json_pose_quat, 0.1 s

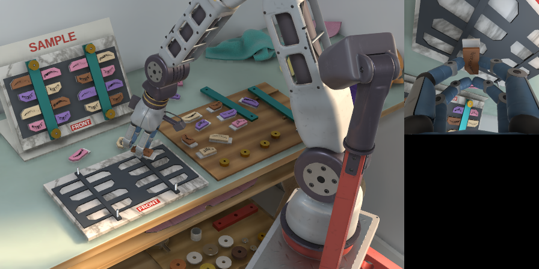R 776 -21 86, 30 4 -95, -13 99 0, 19, tips 18 -17 146, 18 18 146, -18 8 143, -18 -8 143. Base. Camera 94 1056 1051, 34 -73 -59, -89 -46 5
{"arm": {"position": [0.776, -0.021, 0.086], "rotation": [0.154, -0.067, 0.986, 0.008], "gripper": 0.019, "thumb": [0.018, -0.017, 0.146], "index": [0.018, 0.018, 0.146], "middle": [-0.018, 0.008, 0.143], "ring": [-0.018, -0.008, 0.143]}, "base": [0.000, 0.000, 0.000]}

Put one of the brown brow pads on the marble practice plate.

{"arm": {"position": [0.811, 0.040, 0.087], "rotation": [0.153, -0.240, 0.958, 0.040], "gripper": 0.004, "thumb": [0.018, -0.010, 0.144], "index": [0.018, 0.007, 0.142], "middle": [-0.018, 0.007, 0.142], "ring": [-0.018, -0.007, 0.142]}}
